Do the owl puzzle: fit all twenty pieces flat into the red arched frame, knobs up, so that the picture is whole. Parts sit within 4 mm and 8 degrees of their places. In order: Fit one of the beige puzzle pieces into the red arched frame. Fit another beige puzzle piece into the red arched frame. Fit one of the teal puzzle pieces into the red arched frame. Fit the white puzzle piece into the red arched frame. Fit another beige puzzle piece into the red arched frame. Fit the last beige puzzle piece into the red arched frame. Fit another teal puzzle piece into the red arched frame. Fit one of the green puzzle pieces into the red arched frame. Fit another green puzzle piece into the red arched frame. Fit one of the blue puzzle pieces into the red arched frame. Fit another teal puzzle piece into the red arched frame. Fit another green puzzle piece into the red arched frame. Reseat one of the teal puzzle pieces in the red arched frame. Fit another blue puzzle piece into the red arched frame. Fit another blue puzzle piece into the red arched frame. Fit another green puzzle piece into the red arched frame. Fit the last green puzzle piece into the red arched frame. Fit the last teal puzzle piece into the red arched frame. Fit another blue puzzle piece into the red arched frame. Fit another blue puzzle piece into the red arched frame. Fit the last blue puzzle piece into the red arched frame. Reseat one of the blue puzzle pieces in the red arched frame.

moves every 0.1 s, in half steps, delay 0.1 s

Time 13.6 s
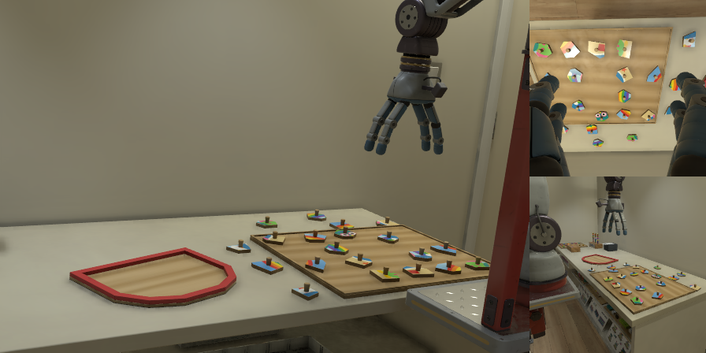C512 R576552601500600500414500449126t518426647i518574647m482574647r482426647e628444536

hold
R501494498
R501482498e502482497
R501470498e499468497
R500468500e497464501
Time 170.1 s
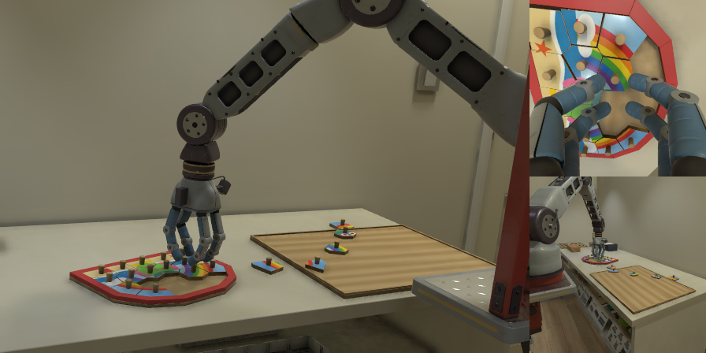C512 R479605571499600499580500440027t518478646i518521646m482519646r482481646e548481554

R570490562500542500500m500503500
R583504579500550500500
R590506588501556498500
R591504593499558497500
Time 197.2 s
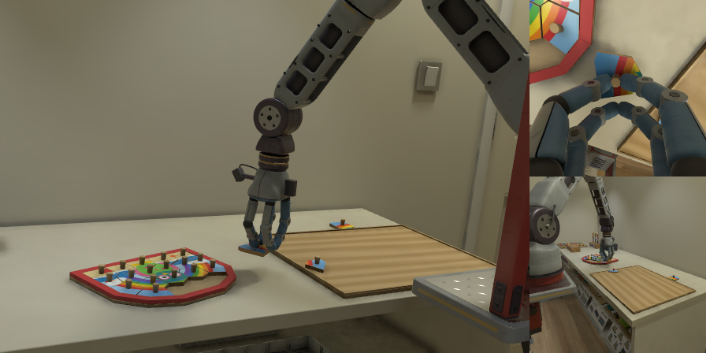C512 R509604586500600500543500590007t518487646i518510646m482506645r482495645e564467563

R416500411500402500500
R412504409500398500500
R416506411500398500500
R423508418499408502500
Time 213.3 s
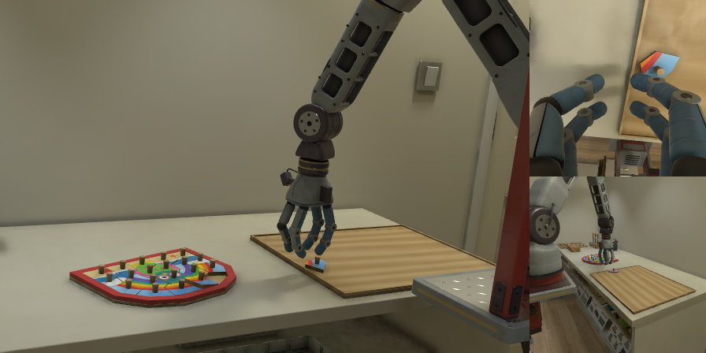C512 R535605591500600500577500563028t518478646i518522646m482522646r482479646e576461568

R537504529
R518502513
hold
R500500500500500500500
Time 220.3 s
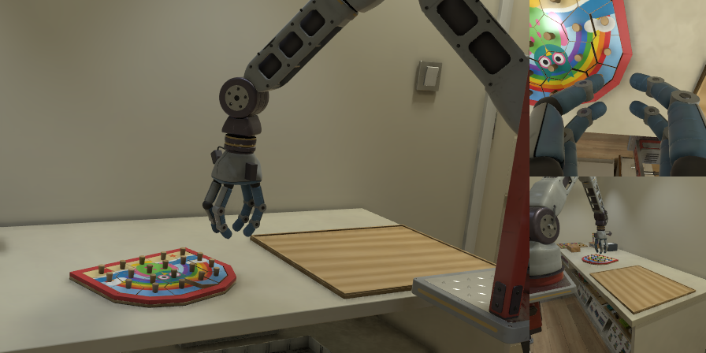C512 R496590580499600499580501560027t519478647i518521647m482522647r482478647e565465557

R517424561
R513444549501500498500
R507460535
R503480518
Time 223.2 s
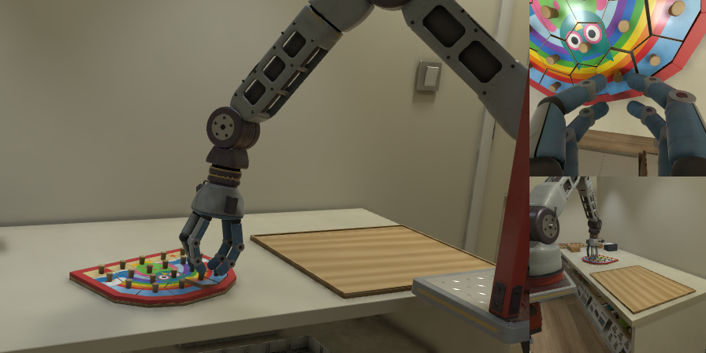C512 R485609557490599486584516552018t519483647i518517647m482517647r482482647e551476551

R499518495t500505500i500495500m500494500r500505500
R499510497t500505500i500494500m500494500r500505500
Rt500505500i500494500m500494500r500505500
R500502500t500500499i500499500m500494500r500505500
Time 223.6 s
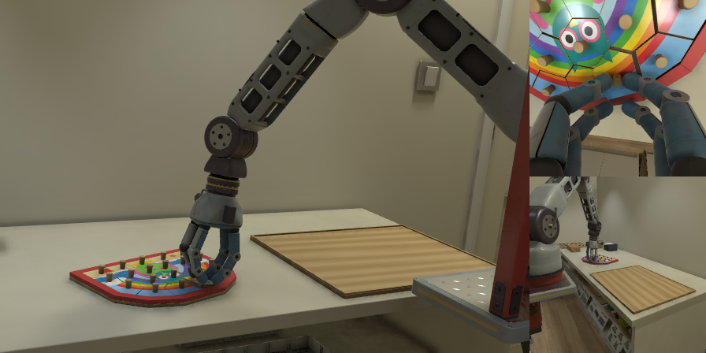C512 R485612556491599486584516552009t519487647i518513647m482511647r482487647e550478551

Rm500494500r500505500
Rr500506500
Rr500506500
Rt500504499i500492497m500494497r500505497
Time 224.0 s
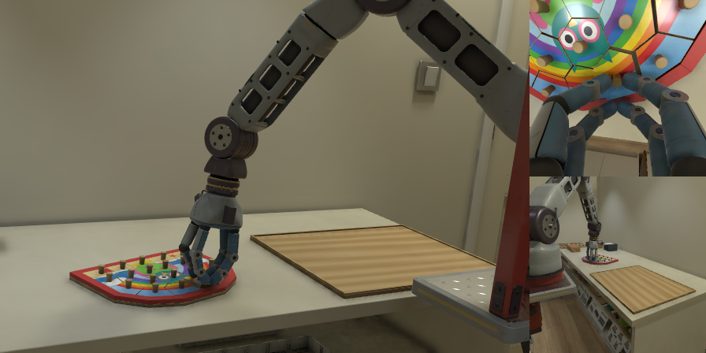C512 R485612556490599486584516552010t519486646i518513647m482506648r482492647e550478551

Rt500508498i500487495m500488494r500510495
Rt500510496i500483492m500484491r500514492
R500498500t500510496i500484493r500513493
R502496501t500510496m500485492r500514493
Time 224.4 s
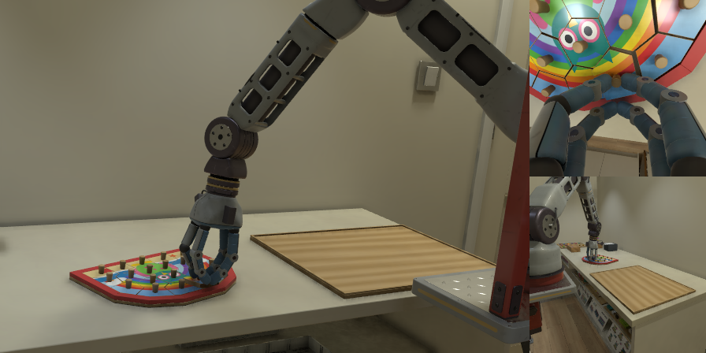C512 R485612556490598486584516552006t519488646i518510646m482504646r482493646e550478551

R503498502
R502500504
R502500504
hold
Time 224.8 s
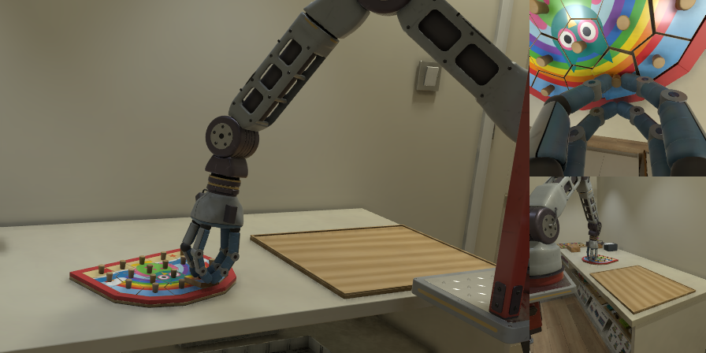C512 R486612557490598486584516552006t519488646i518510646m482504646r482493646e550477552

hold
hold
R500500500503494499500
R502500501505488499500
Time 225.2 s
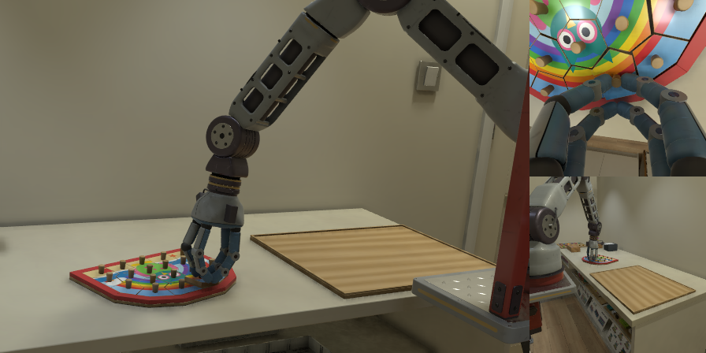C512 R486612557491599486584515553006t519488646i518510646m482504646r482493646e550477551

R501500498509490496500
R499500497511496493500
R499502495512498491500
R499506495512500491500
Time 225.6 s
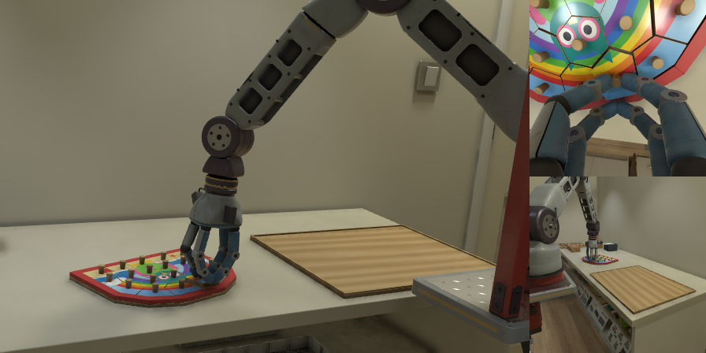C512 R486612557496600493581508558006t519488646i518510646m482504646r482493646e549478549

R498508496511500493500
R497506498509500496500
R498504499505500499500
hold
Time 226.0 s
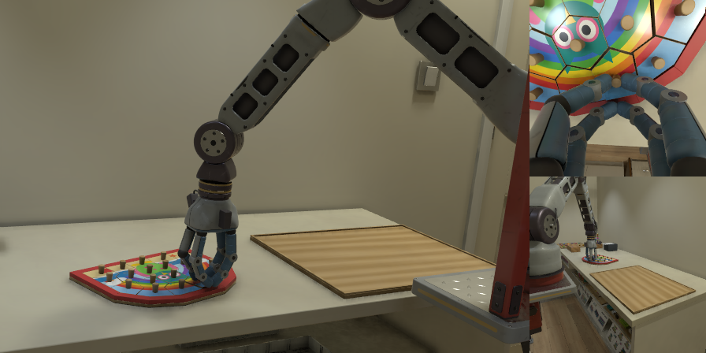C512 R486613556499600499582501558006t519488646i518510646m482504646r482493646e547480546

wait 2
R499502502t500505498i500492497m500492497r500507497
R501504503t500499500i500499500m500499500r500501500
Ri500501500m500501500r500499500
hold
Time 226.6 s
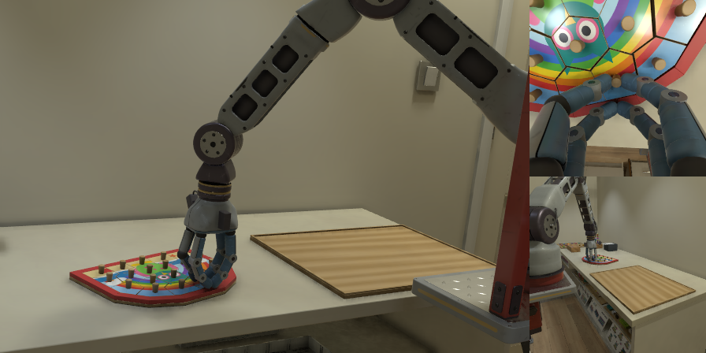C512 R486614556499600499582501558008t519486646i518511647m482505647r482492647e547480546

Rt500500499i500501499m500501499r500499499
R500496500t500499500i500501500
R500478500t500495500i500505500m500505500r500495500
R502458504t500491500i500509500m500512500r500489500
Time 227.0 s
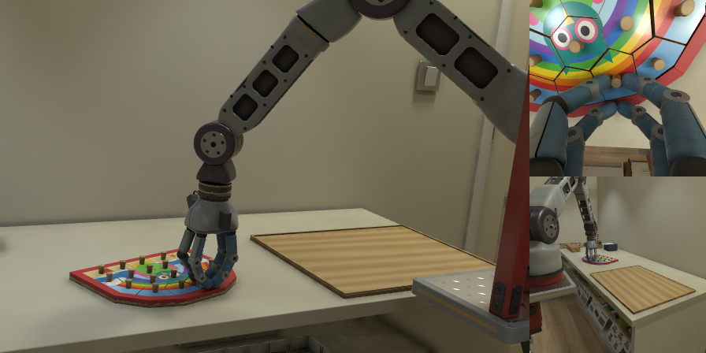C512 R486612556499600499582501558012t519484646i518513647m482507646r482490646e548479546

R509448517t500491500i500509500m500515500r500488500
R519450530t500495500r500491500
R527446541t500499500
R533440547t500502501r500498501
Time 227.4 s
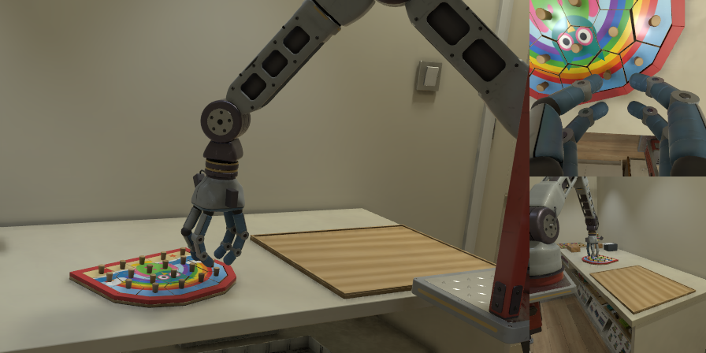C512 R489601562499600499582501558029t519476646i518522647m482521646r482479646e555472548

R537420555501500498500t500502500
R540402558
R540402554
R536416545
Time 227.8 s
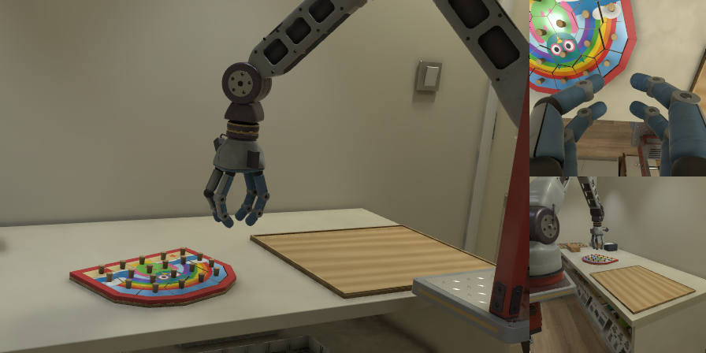C512 R497583573499600500582501558028t519478646i518522647m482522646r482478647e568461552

R529440533
R519462523
R509484512
R502494504
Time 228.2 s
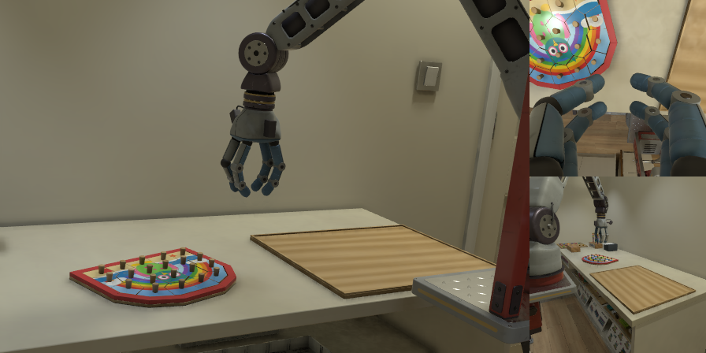C512 R502574578499600500582501558028t519478646i518522647m482522646r482478647e575456553

hold
hold
hold
hold
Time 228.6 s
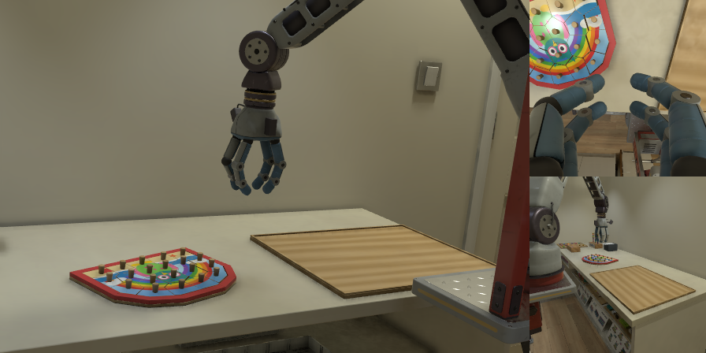C512 R502573578500600500582500558028t519478646i518522647m482522646r482478647e575456553

hold
hold
hold
hold
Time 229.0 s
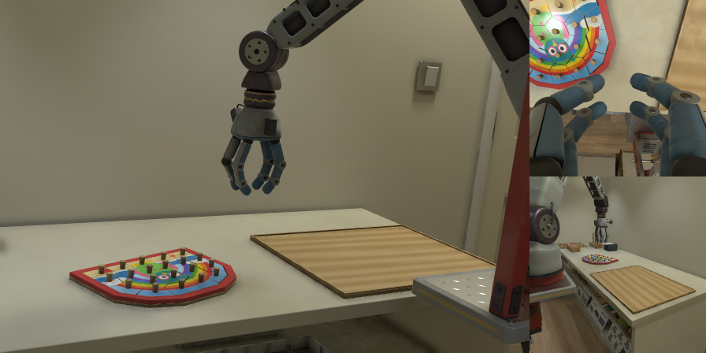C512 R502573578500600500582500558028t519478646i518522647m482522646r482478647e574456552

done
